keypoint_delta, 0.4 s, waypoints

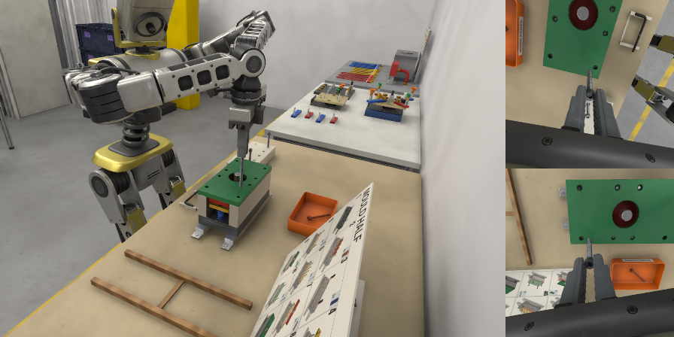R -3 334 710, 0 100 0, 20 0 98, 11. L -7 335 890, 0 100 1, -92 -1 39, 11. Base. Camera 1436, 3 47 88, 100 -6 0

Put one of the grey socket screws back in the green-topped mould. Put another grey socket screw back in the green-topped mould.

R501502494505500510495500489 L499502496510500496489500504 B500500500
